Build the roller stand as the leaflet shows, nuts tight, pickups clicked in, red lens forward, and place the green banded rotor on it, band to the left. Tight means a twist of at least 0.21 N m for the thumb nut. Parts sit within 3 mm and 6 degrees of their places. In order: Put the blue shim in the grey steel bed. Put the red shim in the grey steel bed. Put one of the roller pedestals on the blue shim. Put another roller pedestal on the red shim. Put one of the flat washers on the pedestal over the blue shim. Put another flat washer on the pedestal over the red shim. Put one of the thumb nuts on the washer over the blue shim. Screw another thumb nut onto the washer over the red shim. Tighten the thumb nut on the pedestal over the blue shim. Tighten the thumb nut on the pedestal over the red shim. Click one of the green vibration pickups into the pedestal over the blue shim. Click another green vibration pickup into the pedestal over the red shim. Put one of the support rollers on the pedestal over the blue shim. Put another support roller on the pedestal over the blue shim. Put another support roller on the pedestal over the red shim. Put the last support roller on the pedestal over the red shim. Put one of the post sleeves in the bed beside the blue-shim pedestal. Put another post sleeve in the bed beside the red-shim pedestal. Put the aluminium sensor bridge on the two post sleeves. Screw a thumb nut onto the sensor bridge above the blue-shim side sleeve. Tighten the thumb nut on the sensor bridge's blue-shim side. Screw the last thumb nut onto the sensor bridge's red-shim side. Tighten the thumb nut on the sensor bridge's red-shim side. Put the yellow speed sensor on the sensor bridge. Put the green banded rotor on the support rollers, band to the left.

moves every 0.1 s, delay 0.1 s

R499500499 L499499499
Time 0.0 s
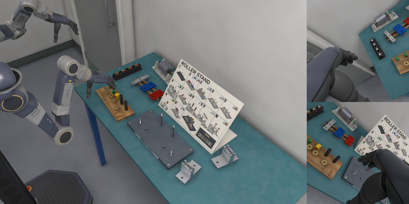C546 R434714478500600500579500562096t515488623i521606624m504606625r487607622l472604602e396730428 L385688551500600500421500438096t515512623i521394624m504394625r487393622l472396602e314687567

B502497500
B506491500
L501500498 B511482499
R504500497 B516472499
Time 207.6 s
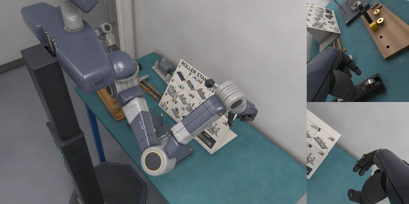C546 R572691412500600500580500560037t515521624i524573625m506573625r490541566l478539559e499689368 L439765582503600497443504582010t515471624i515436625m506456574r490460566l478461560e372714554

L500518499
L500515499
L500510499
L499504500
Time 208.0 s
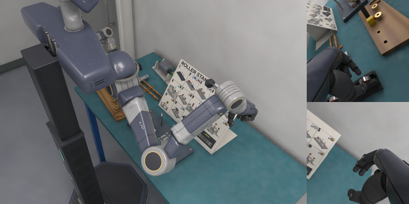C546 R572691412500600500580500560037t515521624i524573625m506573625r490541566l478539560e499689368 L439771581503600495442505582010t515471624i515436625m506456574r490460566l478461560e374716553

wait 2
Lt500499500
Lt500495500i500504500
hold
Lt499495500i500505500
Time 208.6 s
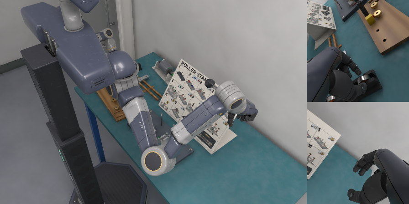C546 R572691412500600500580500560037t515521624i524573625m506573625r490541566l478539560e499689368 L439772581503600496443505582007t516469625i515438625m506456574r490460566l478461560e374716553

Lt499495500i500505500
Lt499495500i500505500
Lt499500499i500505500
Lt499497499i500502499
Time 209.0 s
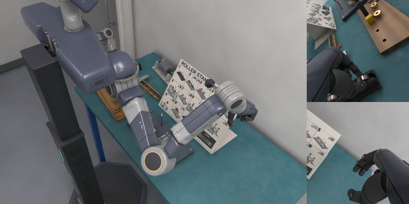C546 R572691412500600500580500560037t515521624i524573625m506573625r490541566l478539560e499689368 L439772581502600496442505582001t516466625i516443626m506456574r490460566l478461560e374716553

Lt500494498i501504498m500501498r500500499l501499498
Lm500500497r500500497
Lm500500497l501500498
Lm500500497r500499498l500500498
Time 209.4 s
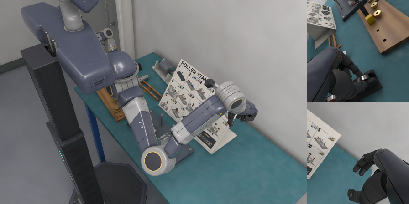C546 R572691412500600500580500560037t515521624i524573625m506573625r490541566l478539560e499689368 L439772582502600496442505582001t516466625i516443625m506456571r490460563l479461557e374716553

hold
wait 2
L499495499
L499488499
L499482500
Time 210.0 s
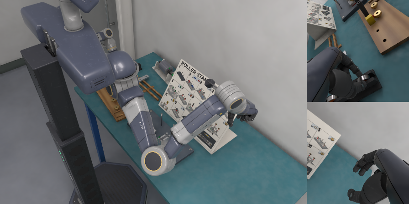C546 R572691412500600500580500560037t515521624i524573625m506573625r490541566l478539559e499689368 L439770581503600496442505582000t516465625i516444625m506456570r490459563l479460556e373715553

L499481500e495494505
L500486500
L499493499
hold
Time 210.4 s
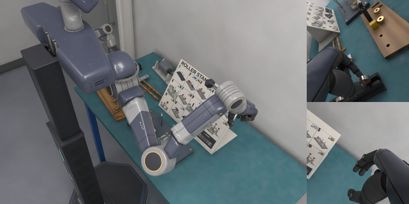C546 R572691412500600500580500560037t515521624i524573625m506573625r490541566l478539560e499689368 L439764581503600496443505582000t515465624i516443625m506456570r490459563l479460556e372714555

hold
L500500499
L504498492t501491498i501508498m500500499r500500498l500499499
L508496483t501487496i502511496m500500497r500500497l500499498
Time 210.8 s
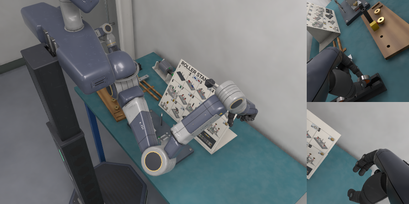C546 R572691412500600500580500560037t515521624i524573625m506573625r490541566l478539560e499689368 L440764580503600496443505582000t515464624i516443625m506456570r490459562l478460556e372714554

L514495471501499500500i502512496l501499498
L520493461m500500497r500499497l501499498
L524491455500499500500m500500497l500499498e504511484
L524491453m500500497r500499497l500500498e505510486
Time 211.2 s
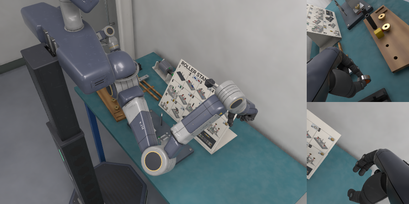C546 R572691412500600500580500560037t515521624i524573625m506573625r490541566l478539559e499689368 L448761565502600497442504581000t515464624i517444626m506456566r490458559l479459553e373719547

L524491453l500500498
L525491454500499500500m500499498r500499498
L525491453
L524491453
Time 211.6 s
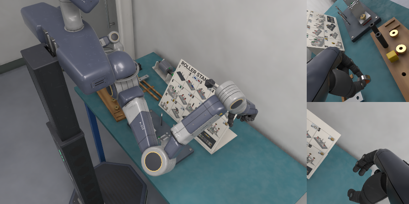C546 R572691412500600500580500560037t515521624i524573625m506573625r490541566l478539559e499689368 L458758547502600497441504581000t515464624i517444626m506455563r490458556l478459551e377724542

L524491453
L524491453500499500500
L524491453
L524491453
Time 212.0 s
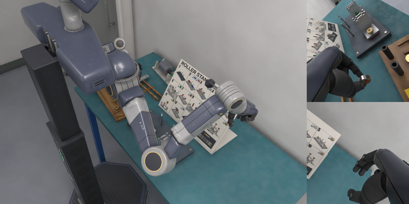C546 R572691412500600500580500560037t515521624i524573625m506573625r490541566l478539560e499689368 L469754526501600497440503580000t515464624i517444626m506455563r490457556l478459551e385728538

L525491453
L525491454500499499500
L523491455e530502503
L523491456e533496518
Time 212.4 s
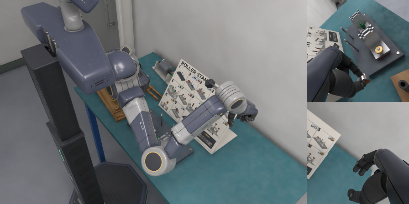C546 R572691412500600500580500560037t515521624i524573625m506573625r490541566l478539560e499689368 L480750505501600497439503580000t515464624i517444626m506455563r490457556l478459551e398731537

L524491456500499499500t502488496e540493521
L524491455e546491515
L525491454500499499500
L525491453
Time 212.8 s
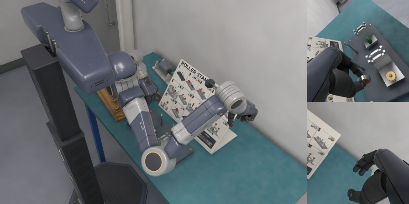C546 R572691412500600500580500560037t515521624i524573625m506573625r490541566l478539560e499689368 L492746483501600498439502579000t516463624i517444626m506455563r490457556l478459551e418727544

L525491453
L525491454500499499500
L525490454
L525490455
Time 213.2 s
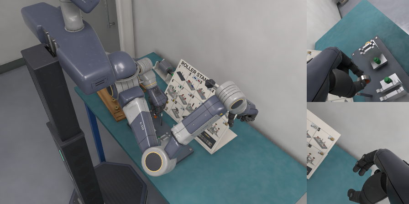C546 R572691412500600500580500560037t515521624i524573625m506573625r490541566l478539560e499689368 L503743462501600498438502579000t516463624i517444626m506455563r490457556l478459551e441720540

L524493457499499499500e541479478
L522497460
L514506475
L506514491t503489497
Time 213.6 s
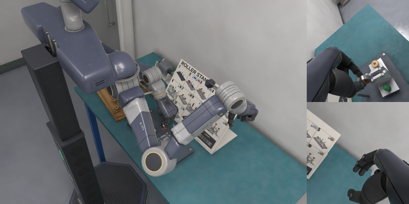C546 R572691412500600500580500560037t515521624i524573625m506573625r490541566l478539560e499689368 L511742446501600498438502578000t516463624i517444626m506455563r490457556l478459551e454713530

L501512501
hold
hold
hold
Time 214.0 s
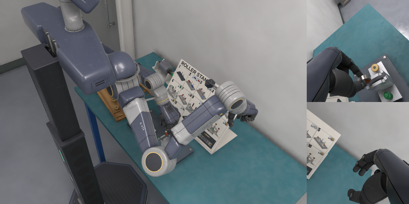C546 R572691412500600500580500560037t515521624i524573625m506573625r490541566l478539560e499689368 L512746445501600498438503578000t517464625i517444626m506455563r490457556l478459551e453714530

L502500501504502502500
L504501501507503505500
L505502500510502508500
L504503499511501509500
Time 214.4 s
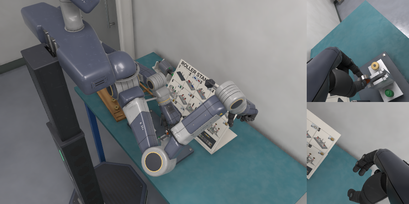C546 R572691412500600500580500560037t515521624i524573625m506573625r490541566l478539559e499689368 L514747446494600507440491580000t517464625i517444626m506455563r490457556l478459551e459709527

L503503498510500508500
R498499500 L501503498508500506500
L500502498
L500500498
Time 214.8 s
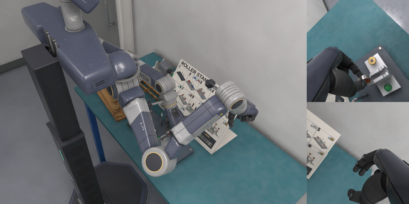C546 R572691412500600500580500560037t515521624i524573625m506573625r490541566l478539559e499689368 L515748445485597518442477578000t517464625i517444626m506455563r490457556l478459551e465703520

L501500498
hold
L498500501496500496500t500488496
L495501504491500492500
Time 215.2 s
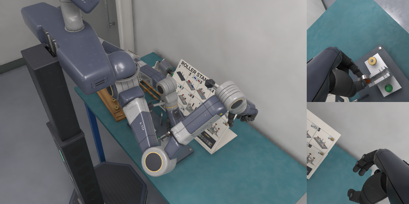C546 R572691412500600500580500560037t515521624i524573625m506573625r490541566l478539560e499689368 L516748445486597518442478578000t517464625i517444626m506455563r490457556l478459551e464704521

L493501507489500491500
L493501507488500491500
L495502504491500493500e482514515
L496502502495500496500
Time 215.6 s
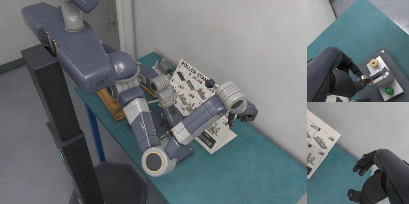C546 R572691412500600500580500560037t515521624i524573625m506573625r490541566l478539560e499689368 L514749447500600500440500580000t516464625i517444626m506455563r490457556l478459551e454713530

L496502499498500498500
L496502498
hold
hold
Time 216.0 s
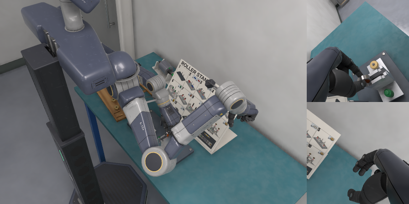C546 R572691412500600500580500560037t515521624i524573625m506573625r490541566l478539560e499689368 L513750446502600499440502580000t516464625i517444626m506455563r490457556l478459551e453714530

hold
hold
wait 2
L498499501
hold
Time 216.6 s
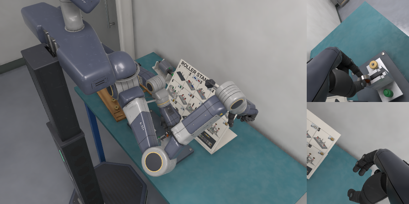C546 R572691412500600500580500560037t515521624i524573625m506573625r490541566l478539560e499689368 L513750446501600499440502580000t516464625i517444626m506455563r490457556l478459551e453714530

hold
hold
L497501499
L496503498
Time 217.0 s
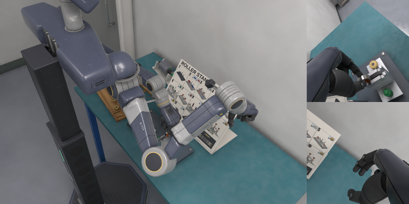C546 R572691412500600500580500560037t515521624i524573625m506573625r490541566l478539560e499689368 L513751446502600499440502580000t516464625i517444626m506455563r490457556l478459551e452714530

L497505499
L498506500t502489496
hold
hold
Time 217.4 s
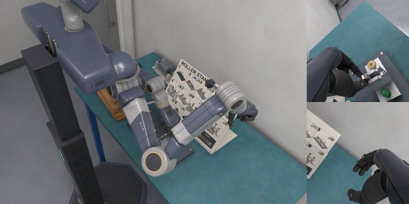C546 R572691412500600500580500560037t515521624i524573625m506573625r490541566l478539560e499689368 L512753446501600499440502580000t516464624i517444626m506455563r490457556l478459551e452715530

hold
Lt501494499i501506498
Lt499500500i500500501
Lt500501500i500498500
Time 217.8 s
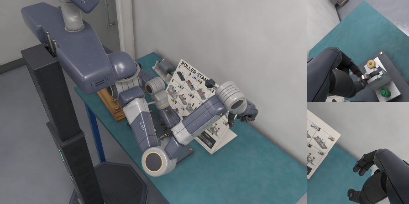C546 R572691412500600500580500560037t515521624i524573625m506573625r490541566l478539560e499689368 L512753446501600499440502580001t517465625i517443626m506455563r490457556l478459551e452715530

Lt500502499i500498499
Lt500504500i499497499
Lt500507500i499493500m500500502r500501502l500501501
Lt499505500m500500504r500503503l500501504
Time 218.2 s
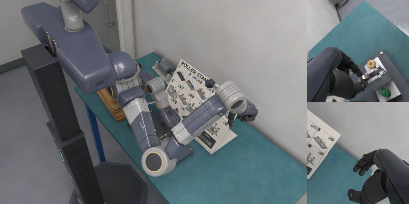C546 R572691412500600500580500560037t515521624i524573625m506573625r490541566l478539559e499689368 L512753446501600499440502580007t516469625i516439625m506455563r490458557l478459551e452715530

Li499496500m500501504r500502506l500501503
Lm500501507r500501504l501501505
Lm500500504l501501504
L499495500m500499504r500500502l501501504
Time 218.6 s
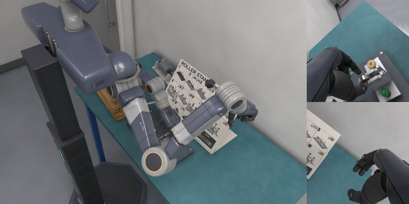C546 R572691412500600500580500560037t515521624i524573625m506573625r490541566l478539560e499689368 L512753446501600499440502580011t516472624i515435626m506456570r490460562l479461557e452715530

L499486500m500500502r500500502l500500502
L496482508m500500502r500500502
L492484523m500500502r500500502l500500501
L488491538m500500502r500500502
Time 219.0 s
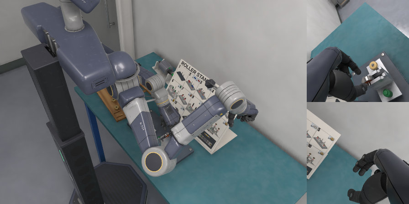C546 R572691412500600500580500560037t515521624i524573625m506573625r490541566l478539560e499689368 L511747450502600499440502580011t516472624i515435626m507456573r490460564l479461559e451715533

L485498548
L484503552e465512525
L484504553500501500500e463511522
L484505552e462511518
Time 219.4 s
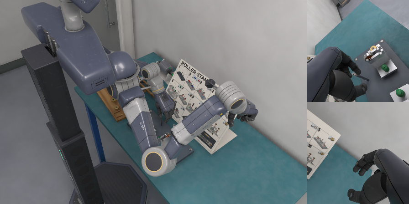C546 R572691412500600500580500560037t515521624i524573625m506573625r490541566l478539560e499689368 L505747472502600498440503580011t516472624i515435626m507456574r490460566l479461560e435721543

L484505552
L484504553
L483504553
L484505553
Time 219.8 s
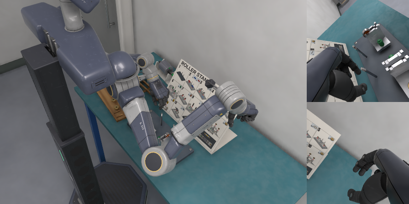C546 R572691412500600500580500560037t515521624i524573625m506573625r490541566l478539560e499689368 L499749494503600498440503580011t515472624i515435626m507456574r490460566l479461560e419725547

L484505553500501501500
L484505554e476499506
L484505554e478498507
L484505553e481497508
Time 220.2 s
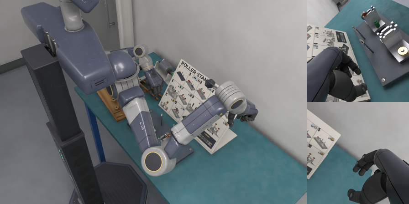C546 R572691412500600500580500560037t515521624i524573625m506573625r490541566l478539559e499689368 L493751518502600498441503581011t515472624i515435626m507456574r490460566l479461560e407726549

L484504553500500500500
L484504553
L484504553
L484505552
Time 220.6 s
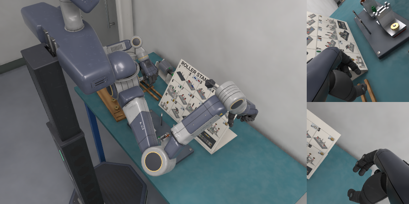C546 R572691412500600500580500560037t515521624i524573625m506573625r490541566l478539560e499689368 L487753540502600497441504581011t515472624i515435626m507456574r490460566l479461560e401724552

L484504553500501500500
L484504553e495487519
L484504552e496485520
L484504552e498485519
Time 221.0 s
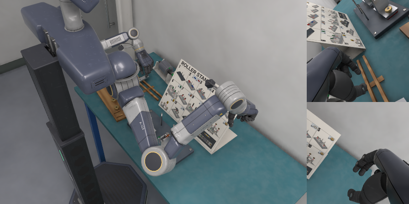C546 R572691412500600500580500560037t515521624i524573625m506573625r490541566l478539560e499689368 L481755561503600497442504581011t515472624i515435626m507456574r490460566l479461560e398719559

L484504552e501484520
L485504552e504482520
L485504552e507480521
L485504551
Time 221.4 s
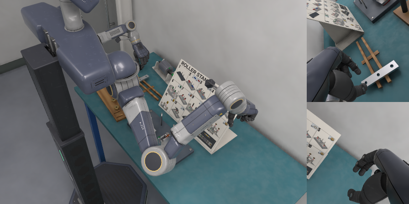C546 R572691412500600500580500560037t515521624i524573625m506573625r490541566l478539560e499689368 L474757586502600497442504581011t515472624i515435626m507456574r490460566l479461560e399711568

L485504549
L488507538
L492512522500501500500
L496512509
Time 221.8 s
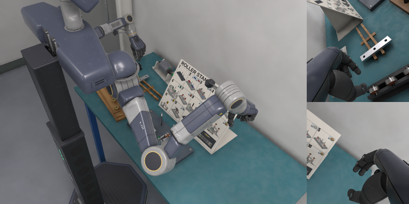C546 R572691412500600500580500560037t515521624i524573625m506573625r490541566l478539560e499689368 L470759602503600496442505581011t515472624i515435626m507456574r490460566l479461560e405704574

L498506502501500500500
hold
hold
hold
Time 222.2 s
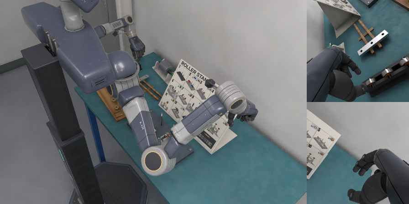C546 R572691412500600500580500560037t515521624i524573625m506573625r490541566l478539560e499689368 L469762603503600497442504582011t515472624i515435626m507456574r490460566l479461560e405704574

hold
hold
L500500499
hold
hold
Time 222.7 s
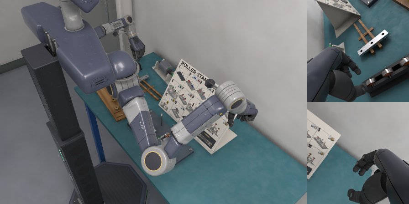C546 R572691412500600500580500560037t515521624i524573625m506573625r490541566l478539560e499689368 L470762603503600497442504582011t515472624i515435626m507456574r490460566l479461560e405704574

hold
L499504499
L499510499
L499516499
L499518499
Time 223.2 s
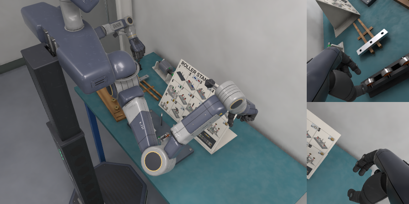C546 R572691412500600500580500560037t515521624i524573625m506573625r490541566l478539560e499689368 L470765603503600497442504581011t515472624i515435626m507456574r490460566l479461560e406705573

L499516498
L499512499500501500500
L499507499
L499502500500500500500
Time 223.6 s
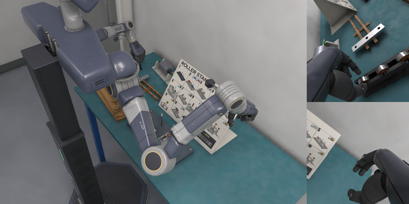C546 R572691412500600500580500560037t515521624i524573625m506573625r490541566l478539560e499689368 L470772603502600496443504582011t515472624i515435626m507456574r490460566l479461560e409706573

hold
hold
Lt499496500i500505500
Lt499495500
L499499499i501506500
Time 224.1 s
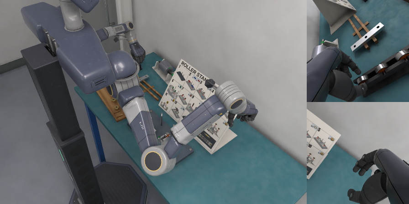C546 R572691412500600500580500560037t515521624i524573625m506573625r490541566l478539560e499689368 L470772603502600496443504582007t515469624i515438626m507456574r490460566l479461560e409706573

Lt500495500i501506500
Lt500495500i501506500
Lt500498500i501506500
Lt500501500i500505500
